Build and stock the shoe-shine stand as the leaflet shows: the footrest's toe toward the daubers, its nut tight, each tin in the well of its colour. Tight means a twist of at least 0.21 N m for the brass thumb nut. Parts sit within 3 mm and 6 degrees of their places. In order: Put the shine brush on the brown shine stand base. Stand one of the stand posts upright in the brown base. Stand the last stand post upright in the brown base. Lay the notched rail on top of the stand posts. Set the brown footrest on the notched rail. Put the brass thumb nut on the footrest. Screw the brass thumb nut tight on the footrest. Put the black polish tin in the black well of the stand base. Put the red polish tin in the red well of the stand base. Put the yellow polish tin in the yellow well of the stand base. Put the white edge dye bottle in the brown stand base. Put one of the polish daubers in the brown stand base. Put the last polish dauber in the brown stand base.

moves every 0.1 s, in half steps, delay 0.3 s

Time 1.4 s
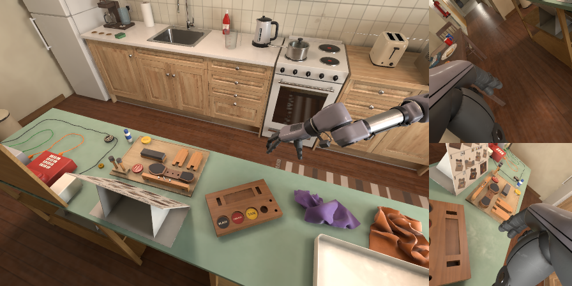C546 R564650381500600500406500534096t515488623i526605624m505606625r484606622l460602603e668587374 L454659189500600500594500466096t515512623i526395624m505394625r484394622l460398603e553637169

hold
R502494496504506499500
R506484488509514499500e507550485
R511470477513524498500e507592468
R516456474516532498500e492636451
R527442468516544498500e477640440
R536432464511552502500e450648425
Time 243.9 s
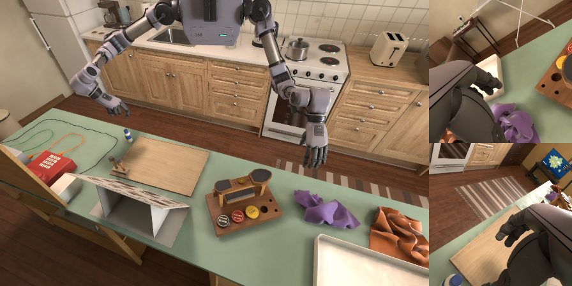C546 R369670469500600500600500497065t515507624i524586626m505586625r489540566l473538559e362607543 L587659387500600500510500600096t515512623i526395624m505394625r484394622l460398603e582637487

hold
hold
R493518497t500503500i500498500m500498500
R485540496t500506500i500495500m500494500
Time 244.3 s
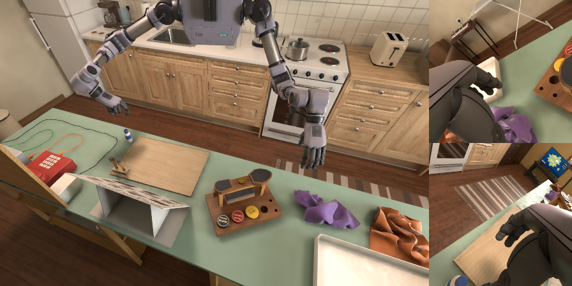C546 R369670470500600500600500497065t515507624i524586626m505586625r489540566l473538559e362607544 L586659387500600500510500599096t515512623i526395624m505394625r484394622l460398603e582637487

R481554494500502500500t500509500i499492500m500491500
R478558494t500511500i499490500m500490500
R480556492t500511500i499489500
R484548495498500501500t500503500i500495500m500495500
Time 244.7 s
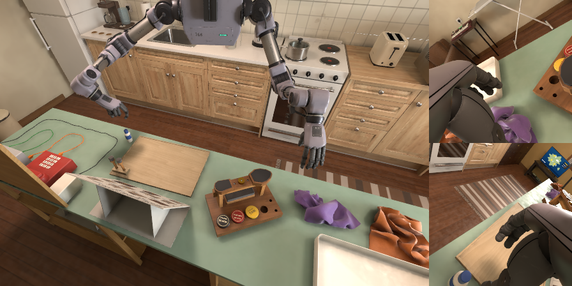C546 R366676469500600501600500496054t515512624i524581626m505580625r489540566l473538559e366614541 L586659387500600500510500599096t515512623i526395624m505394625r484394622l460398603e582637487

R490528497t500502500i500496500m500496500
Rt500501500m500499500
Rt501514497i499492498m500494498r500501498l500500499
Rt500501500i500499500m500499500r500501500l500500501
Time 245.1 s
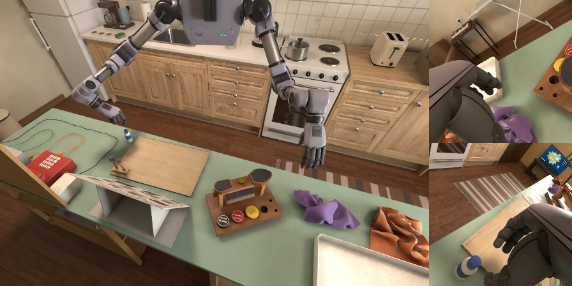C546 R363685468501600500600499496037t515520624i523572626m505573625r489540566l473538559e370621537 L586659387500600500510500599096t515512623i526395624m505394625r484394622l460398603e582637487

R501502502t500503500i500498500m500498500l500500501
R506516505t499495501i500503501m500502501r500500501
R513532511
R517544513
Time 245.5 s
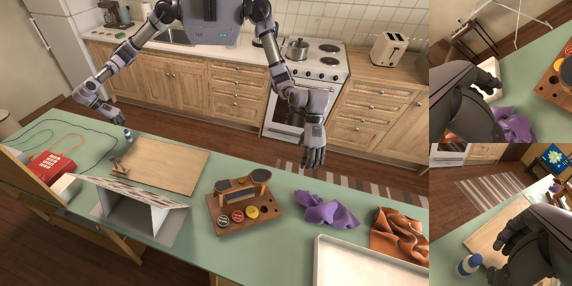C546 R363686468500600500600500496027t516526623i522568625m505569625r489541565l473538559e371621537 L586659387500600500510500599096t515512623i526395624m505394625r484394622l460398603e582637487

R515546511i500501500
R513544508
R508542504
R503536500
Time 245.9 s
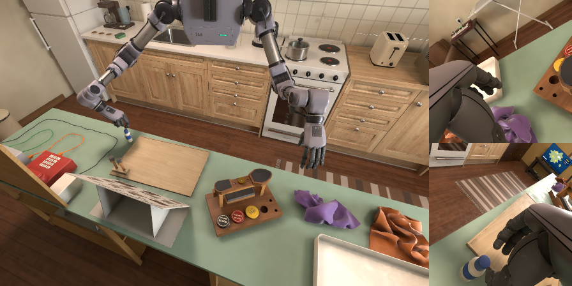C546 R365694470500600500600500496032t515523624i523570626m505570625r489541566l473538560e374625538 L586659387500600500510500599096t515512623i526395624m505394625r484394622l460398603e582637487

R500528500
R500514500
R500506500
hold
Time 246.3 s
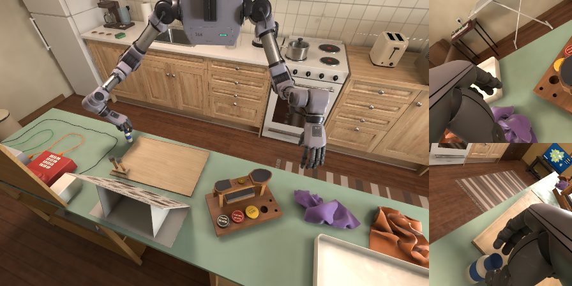C546 R366701471500600500600500496032t515523624i523570625m505570625r489541566l473538560e377629536 L586659387500600500510500599096t515512623i526395624m505394625r484394622l460398603e582637487

hold
Rt500501500i500498500m500498500
Rt500504500i499494500m500495500
Rm500495500
Rt500504500i499494500m500495500
Rt500503500i499494500m500495500
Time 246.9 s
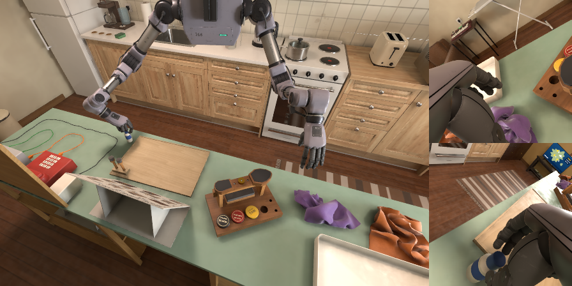C546 R366702471500600500600500496031t515524624i522569626m505569625r489541566l473538560e378630535 L586659387500600500510500599096t515512623i526395624m505394625r484394622l460398603e582637487

Rt500503500i499494500m500495500
Rt500503500m500495500
Rt500499500i500499499m500495500
Rm500495500
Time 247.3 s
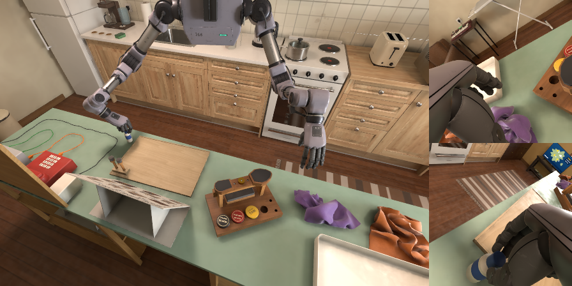C546 R366702471500600500600500496020t515528624i522562626m505563625r489541566l473538560e378630535 L586659387500600500510500599096t515512623i526395624m505394625r484394622l460398603e582637487

Rt501505499i500495499m500499499l500500499
Rt501513497i499492498m500498498r500500498l500500498
Rt501515496i499492498m500497497r500500497l500500497
Rm500496498r500500497
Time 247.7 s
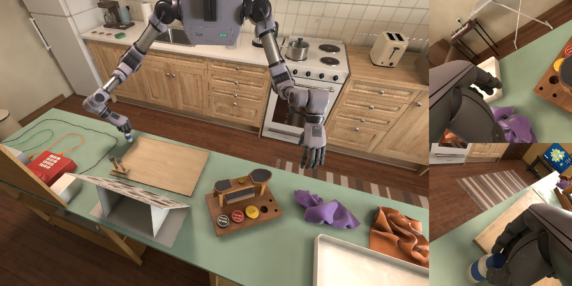C546 R366702471500600500600500496018t515526624i522560625m505557626r489541566l473538560e378630535 L586659387500600500510500599096t515512623i526395624m505394625r484394622l460398603e582637487

Rt502513497m500495498r500500497l500500498
R500496500i499491497r500500497l500500498
R499478498r500500497l500500498
R501458494500504500500r500501497l500500498
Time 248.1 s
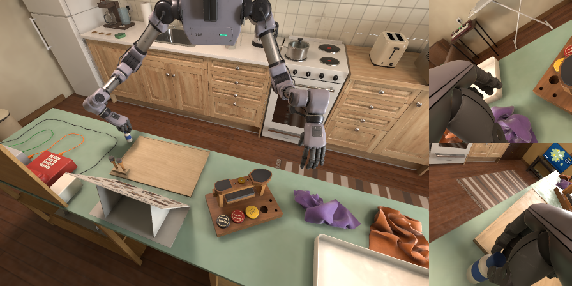C546 R366702471500600500600500496015t514529624i522560626m505558625r489541563l473538557e378630535 L586659387500600500510500599096t515512623i526395624m505394625r484394622l460398603e582637487

R504444475500512500500t502514496r500501497l500501498
R509440451500520500500i499490497l500501498
R512436425500530500500r500501498l500501498
R513436409499536498500t502515496m500494498l500501498
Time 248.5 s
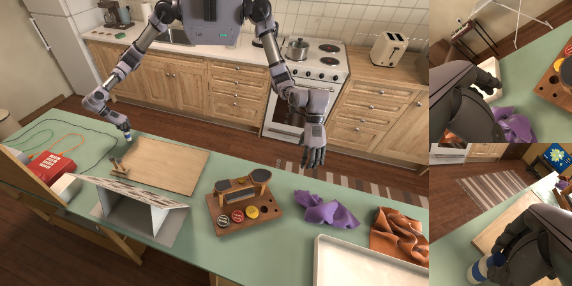C546 R366698471500600500600500495015t515529624i522559626m505558625r488541559l473538555e376628537 L586659387500600500510500599096t515512623i526395624m505394625r484394622l460398603e582637487

R515438405499540498500r500501499
R517436404500542500500l500501499
R517434401500542500500t502516495i499489496m500494497
R516434399500542500500t502517495
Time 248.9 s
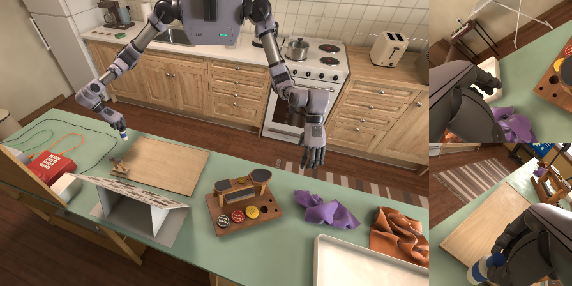C546 R369684454500600500596500472015t515529624i522559626m505558625r488542556l472539552e375626530 L586659387500600500510500599096t515512623i526395624m505394625r484394622l460398603e582637487

R516440407500538500500
R516442409498538501500
R514448421498534501500i499489496
R512452427497530500500
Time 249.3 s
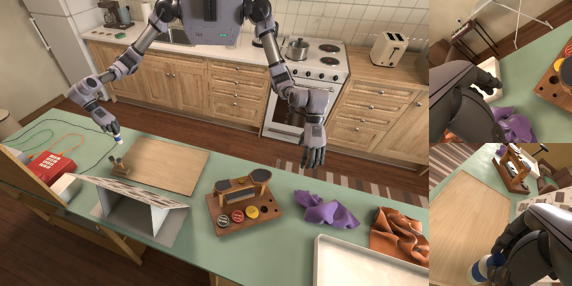C546 R372672437500600501585500448014t515529624i521559626m505558625r488543556l472540551e378627521 L586659387500600500510500599096t515512623i526395624m505394625r484394622l460398603e582637487

R511458437500526500500
R510466449500522500500
R505480469
R502492489498504501500
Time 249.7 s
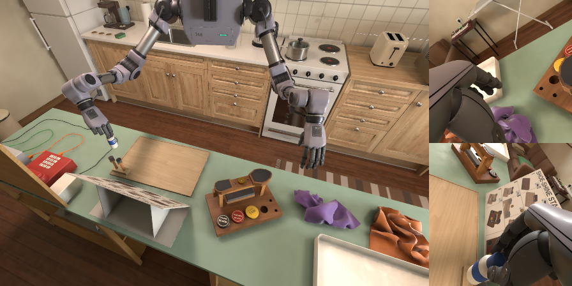C546 R375659418501600500568500427014t514530624i521559626m505558625r488543556l472540551e386627505 L586659387500600500510500599096t515512623i526395624m505394625r484394622l460398603e582637487

hold
hold
hold
hold
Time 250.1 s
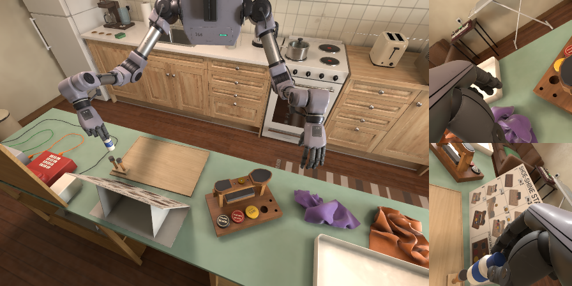C546 R376656413500600500563500422014t514530624i521559626m505558625r488543556l472540551e388626502 L586659387500600500510500599096t515512623i526395624m505394625r484394622l460398603e582637487

hold
R500502497
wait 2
R500498500
hold
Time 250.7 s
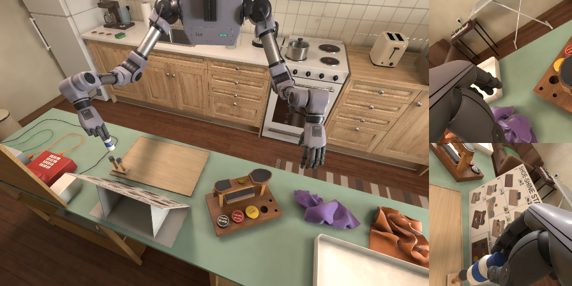C546 R376656413500600500563500422014t514530624i521559626m505558625r488543556l472540551e388627502 L586659387500600500510500599096t515512623i526395624m505394625r484394622l460398603e582637487

B501502503
B504506512
B508513525
B512521539
B516528551
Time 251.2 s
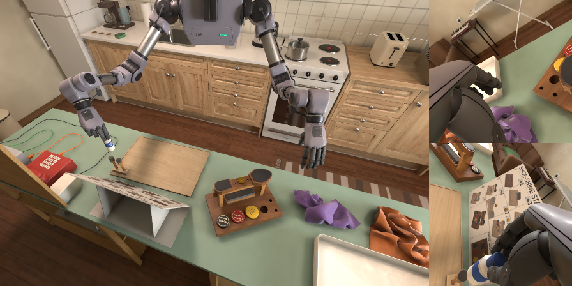C546 R377656412500600500563500422014t514530624i521559626m505558625r488543556l472540551e389627501 L587659387500600500510500600096t515512623i526395624m505394625r484394622l460398603e582637487

B519533561
B521537569
B522540574
Rt503517495i499488496m500495498 B523543579
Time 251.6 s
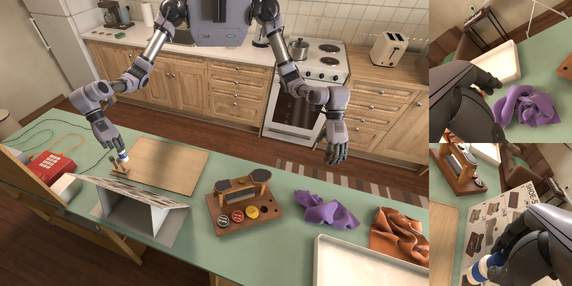C546 R408656388500600500574500432014t514530624i521559626m505558625r488543556l472540551e407627479 L620659395500600500495500600096t515512623i526395624m505394625r484394622l460398603e600637493

B523543579
B523542578
B522540575
B521538569
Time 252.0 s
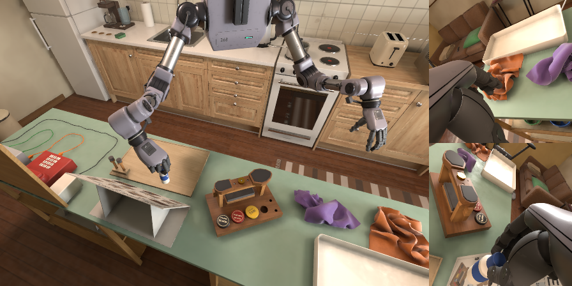C546 R455656365500600500585500448014t515530624i521559626m505558625r488543556l472540551e432627457 L661659412500600500476500597096t515512623i526395624m505394625r484394622l460398603e620637503

B518532560
B516527552
B512520538
B508514525
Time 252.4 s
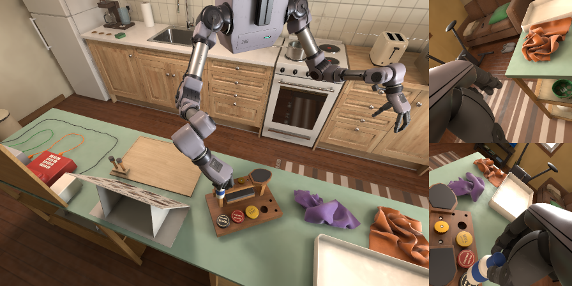C546 R515656350500600500595500469014t515530624i521559626m505558625r488543556l472540551e476627431 L704659443500600500454500589096t515512623i526395624m505394625r484394622l460398603e646637525

B504507513
hold
hold
hold
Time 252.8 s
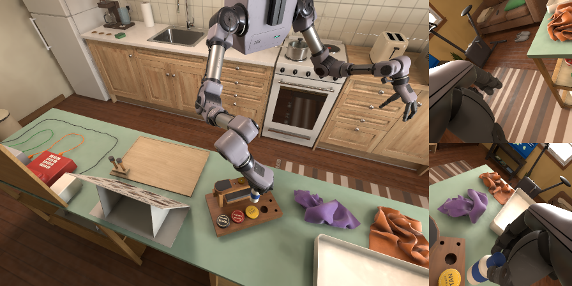C546 R537656348500600500597500477014t515530624i521559626m505558625r488543556l472540551e492627426 L718659456500600500447500585096t515512623i526395624m505394625r484394622l460398603e653637533

hold
hold
hold
R508518504
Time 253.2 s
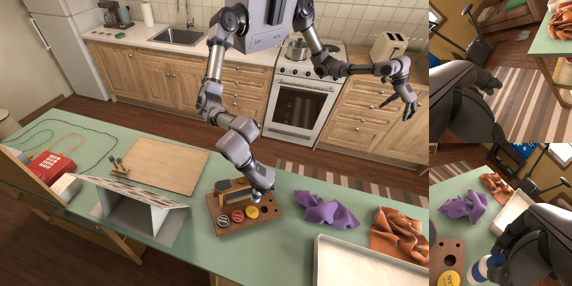C546 R536656348500600500597500477014t515530624i521559626m505558625r488543556l472540551e491627426 L718659456500600500447500585096t515512623i526395624m505394625r484394622l460398603e653637533

R517538510
R528560514
R531570515502500499500
R535578517
R536582519502498499500i499487495
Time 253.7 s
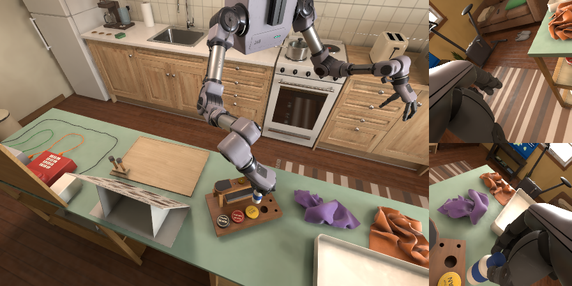C546 R539661349500600500597500477014t515530624i521559626m505558625r488543556l472540551e494630428 L718659456500600500447500585096t515512623i526395624m505394625r484394622l460398603e653637533

R536580519
R532568517
R527558513
R521550512500500500500
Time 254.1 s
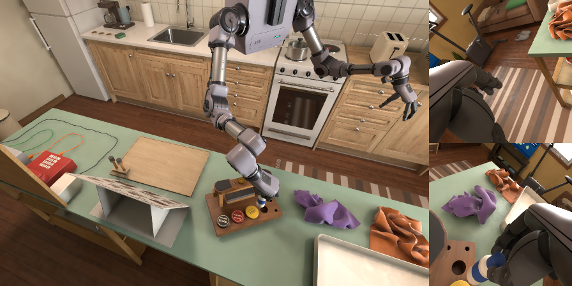C546 R546678353501600502597499477014t515529624i521559626m505558625r488543556l472540551e501634432 L718659456500600500447500585096t515512623i526395624m505394625r484394622l460398603e653637533

R515538507
R507530503
R503518500
hold
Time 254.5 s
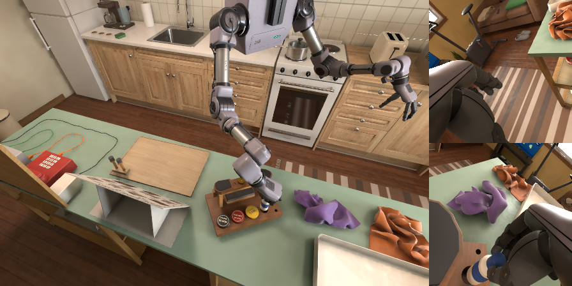C546 R551690355501600502597499477014t515529624i521559626m505558625r488543556l472540551e506636435 L718659456500600500447500585096t515512623i526395624m505394625r484394622l460398603e653637533

hold
hold
hold
hold
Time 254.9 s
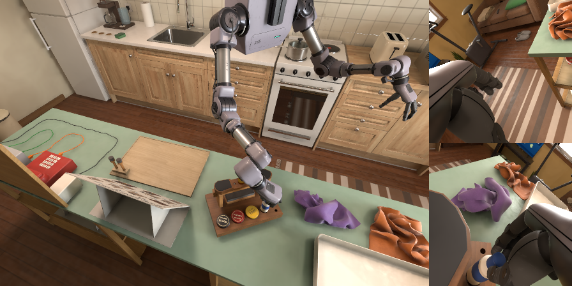C546 R552693356501600502597499477014t515529624i521559626m505558625r488543556l472540551e507637435 L718659456500600500447500585096t515512623i526395624m505394625r484394622l460398603e653637533

R497498500
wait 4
R502502499
R502504499
R502506499
R500508500
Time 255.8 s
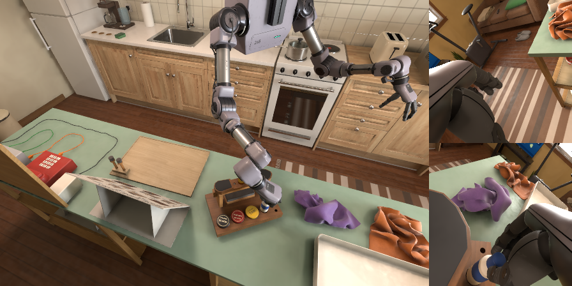C546 R551693356501600502597499477014t515529624i521559626m505558625r488543556l472540551e507637435 L718659456500600500447500585096t515512623i526395624m505394625r484394622l460398603e653637533

R500510500
R500512500
R500512500
R500512500
